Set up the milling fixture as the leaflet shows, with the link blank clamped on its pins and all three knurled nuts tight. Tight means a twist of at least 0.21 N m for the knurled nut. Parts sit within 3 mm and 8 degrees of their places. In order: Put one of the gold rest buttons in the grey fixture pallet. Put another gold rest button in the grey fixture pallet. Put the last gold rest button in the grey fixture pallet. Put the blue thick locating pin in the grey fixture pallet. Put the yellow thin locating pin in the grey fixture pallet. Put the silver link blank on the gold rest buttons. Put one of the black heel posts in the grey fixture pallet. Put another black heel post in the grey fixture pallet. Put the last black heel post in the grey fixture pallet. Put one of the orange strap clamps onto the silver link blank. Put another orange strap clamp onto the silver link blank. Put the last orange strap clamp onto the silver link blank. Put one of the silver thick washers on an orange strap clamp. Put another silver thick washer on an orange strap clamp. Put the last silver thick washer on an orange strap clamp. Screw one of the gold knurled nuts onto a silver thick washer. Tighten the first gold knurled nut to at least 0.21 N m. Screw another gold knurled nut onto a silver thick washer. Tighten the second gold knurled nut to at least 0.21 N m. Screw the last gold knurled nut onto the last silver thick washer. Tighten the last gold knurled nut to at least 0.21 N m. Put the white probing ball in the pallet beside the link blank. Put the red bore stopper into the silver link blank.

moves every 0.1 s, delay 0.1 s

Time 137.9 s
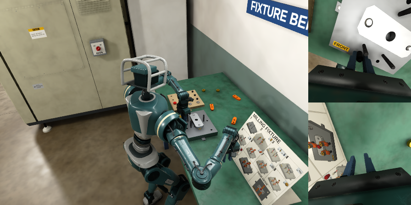C535 R581755458499600499402499479026e535711400 L530757555501600501544501410019e504701625

L499503499499500500510
hold
hold
hold
hold
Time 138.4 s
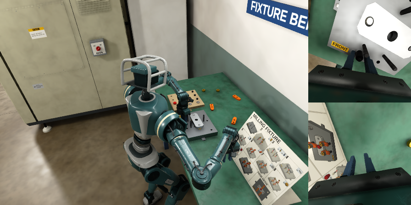C535 R581755458499600499402499479026e535711400 L530758555501600500544500410029e503702625

L500488500
L500476500
L500463501e500477499
L501458504e497475502
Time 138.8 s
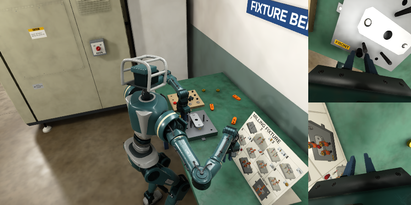C535 R581755458499600499402499479026e535711400 L530752555501600500544500410029e503700625

L503459516e489478508
L504467530500500501505e479486517
L505480543e470492523
L504492549e466500524
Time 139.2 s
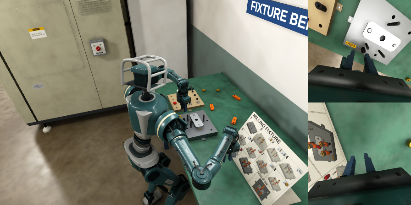C535 R581755458499600499402499479026e535711400 L532736564500600500544500410034e499691629

L505499554
L505500553
L505500553
L505501552
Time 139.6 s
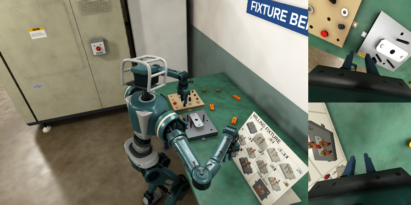C535 R581755458499600499402499479026e535711400 L534735585500600500544500410034e485692639

L505506551
L504512548
L503524534
L502533518
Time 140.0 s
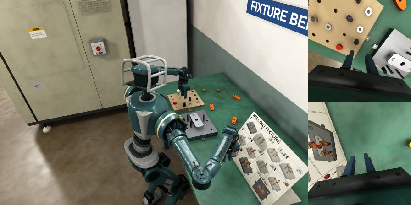C535 R581755458499600499402499479026e535711400 L536739606500600500544500410034e474695644

L501532506
L501523501500501500500e500505500
L501511500e500500500
L501503500
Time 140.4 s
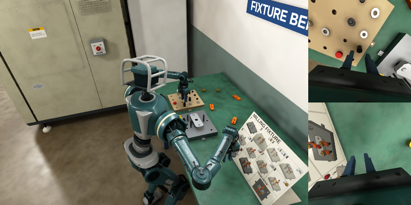C535 R581755458499600499402499479026e535711400 L537750608499600500543500410034e471700645

hold
hold
L500508500
L500517500
L499523500
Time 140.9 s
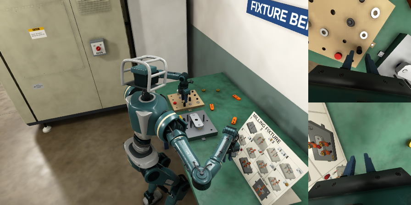C535 R581755458499600499402499479026e535712400 L537752608500600500543500410034e471700645

L500523501
L500518500
L501511500
hold
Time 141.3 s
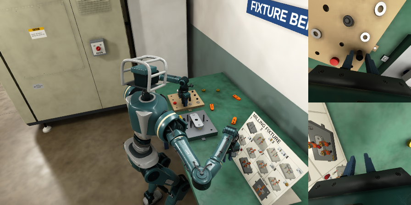C535 R581755458499600499402499479026e535712400 L537761609500600500543500410034e471704644

hold
hold
L500500500500500500466
hold
hold
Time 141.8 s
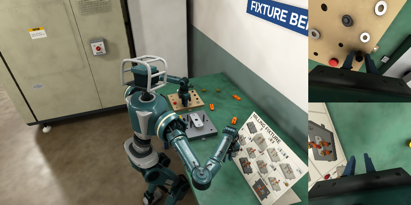C535 R581755458499600499402499479026e535712400 L537761609500600500543500410029e471705644

hold
hold
hold
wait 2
L499488500
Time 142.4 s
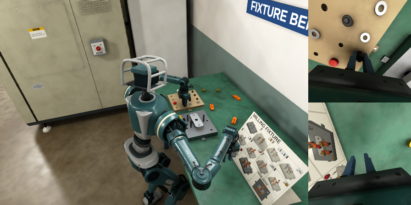C535 R581755458499600499402499479026e535712400 L537761609500600500543500410019e471705644

L499475500
L500461500
L501454498
L501453490
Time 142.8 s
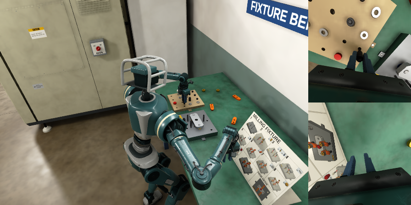C535 R581755458499600499402499479026e535712400 L537750609500600500543500410019e471702645

L500456480500499500500e513477495
L499469465
L499482453
L499494447
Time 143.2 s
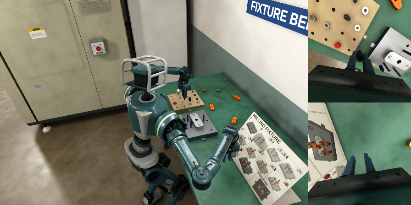C535 R581755458499600499402499479026e535712400 L536734598500600500544500410019e476693643

L499499446
L499501447
L500500447
L500499447
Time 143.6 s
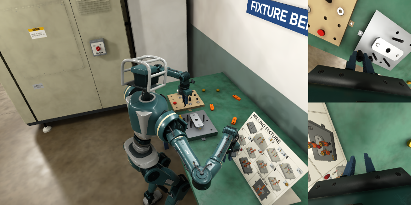C535 R581755458499600499402499479026e535712400 L536734576500600500544500410019e489691636

L499499446
L498500446
L498502445e534491464
L499511449
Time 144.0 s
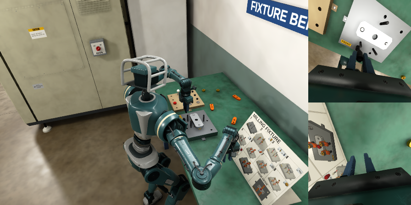C535 R581755458499600499402499479026e535712400 L535734553500600500544500410019e504689624

L499520457
L500532472
L500537488
L500533498
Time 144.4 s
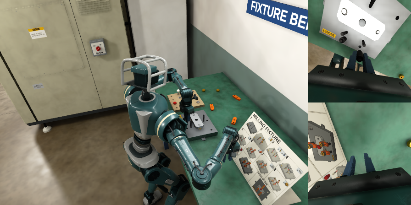C535 R581755458499600499402499479026e535711400 L534743538500600500544500410019e514690611

L500523500
L501512500
hold
hold
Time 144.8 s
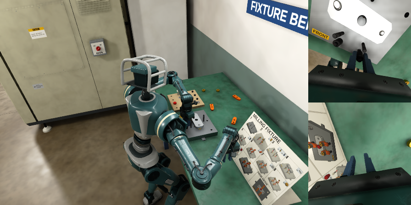C535 R581755458499600499402499479026e535711400 L534752538500600500544500410019e515696610

hold
L498502501
L498505501
L498508500
L499508499
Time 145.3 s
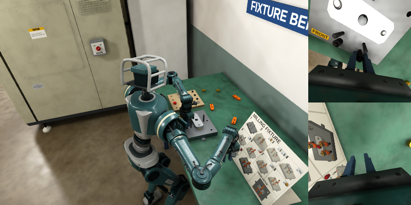C535 R581755458499600499402499479026e535711400 L534753538500600500544500410019e515696611

L500505499
hold
hold
hold
L499504500
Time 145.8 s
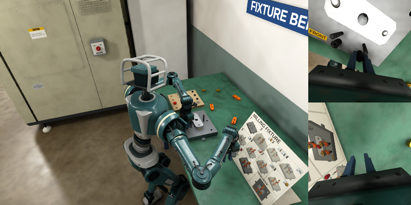C535 R581755458499600499402499479026e535711400 L534755538500600500544500410019e515698611

L499508500
L499509500
L499506500500500501514
L499503500500500501510
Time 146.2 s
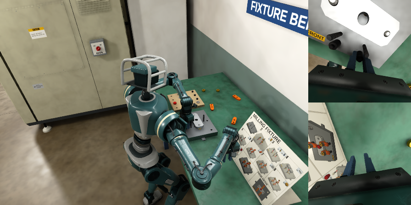C535 R581755458499600499402499479026e535711400 L534758538500600500544500410019e515699611

hold
hold
hold
hold
L501488501
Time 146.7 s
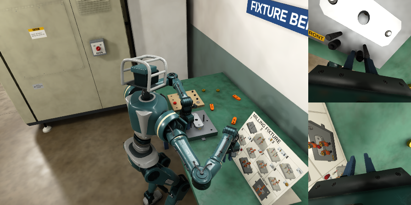C535 R581755458499600499402499479026e535711400 L534758538499600500544500410029e515699611

L501474501
L501461501
L500456504
L502458517
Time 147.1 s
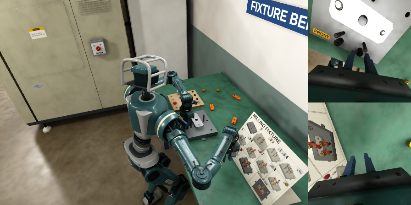C535 R581755458499600499402499479026e535711400 L534749538499600500544500410029e515695611

L504467532500500500505
L506481545
L507493551e470498533
L509499554
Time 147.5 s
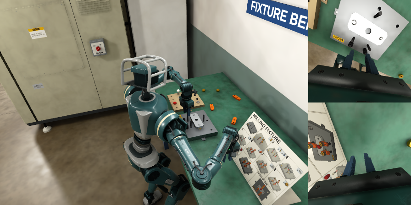C535 R581755458499600499402499479026e535711400 L536735550500600500544500410034e508689619

L509501553
L509501553
L509500554
L508500553
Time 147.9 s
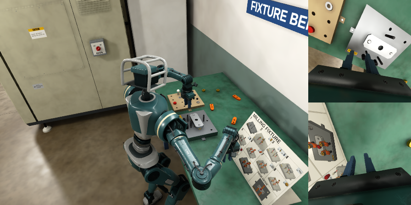C535 R581755458499600499402499479026e535711400 L540735572500600499544500410034e495691632

L507500552501500500500
L508499552
L509499553
L509499553e482498508
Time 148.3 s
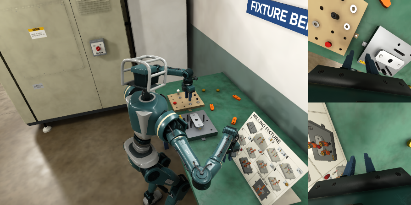C535 R581755458499600499402499479026e535711400 L543735594500600500544500410034e485693639

L509500554
L509503554
L507511550
L505524536
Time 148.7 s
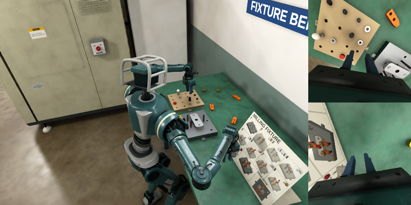C535 R581755458499600499402499479026e535711400 L548735616500600500544500410034e478693642

L503534521
L503532508
L502523502
L501512499
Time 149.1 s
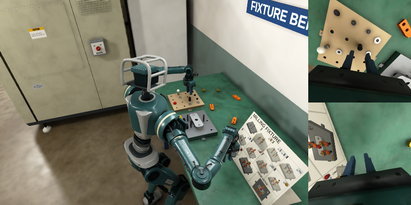C535 R581755458499600499402499479026e535711400 L549746627499600500544500410034e476698643

hold
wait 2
L500500500
L500505500
L500513500
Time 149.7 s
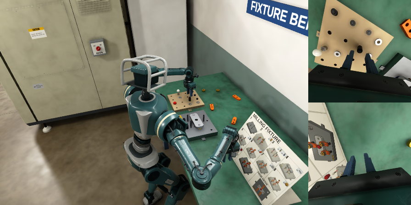C535 R581755458499600499402499479026e535711400 L550749627500600500544500410034e476700643

L500521500
L500525500
L500523500e499506500
L500516500
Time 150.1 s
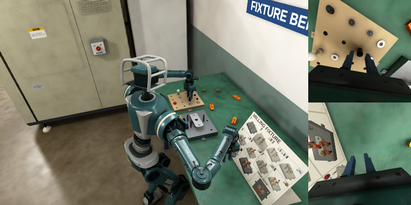C535 R581755458499600499402499479026e535711400 L550757627500600500544500410034e476703643

L500508500
hold
hold
L500500500500500500466
